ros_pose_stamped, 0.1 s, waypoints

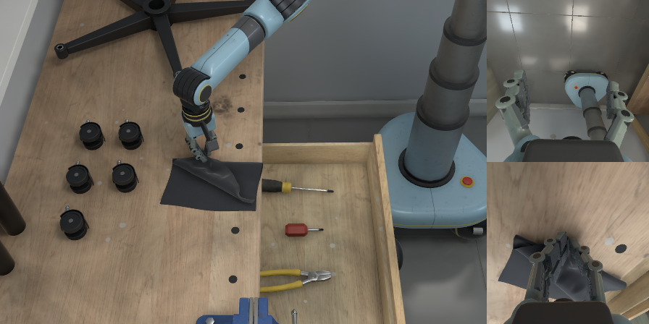R 426 -699 168, 0 0 -100, -45 89 0, 3. L 614 242 289, 0 0 -100, 0 -100 0, 104. Camera 1361 -504 1362, -60 -7 -80, -3 100 -6
right_pose: {position: {x: 0.4265, y: -0.6987, z: 0.1678}, orientation: {x: -0.232, y: 0.973, z: 0.001, w: 0.002}}
right_gripper: {position: 0.0032}
left_pose: {position: {x: 0.6144, y: 0.2416, z: 0.2894}, orientation: {x: -1.000, y: 0.000, z: 0.000, w: 0.000}}
left_gripper: {position: 0.1040}

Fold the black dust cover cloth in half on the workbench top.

right_pose: {position: {x: 0.4276, y: -0.6998, z: 0.1693}, orientation: {x: -0.236, y: 0.972, z: -0.002, w: -0.001}}
right_gripper: {position: 0.0046}
left_pose: {position: {x: 0.6146, y: 0.2410, z: 0.2887}, orientation: {x: -1.000, y: 0.000, z: 0.000, w: 0.000}}
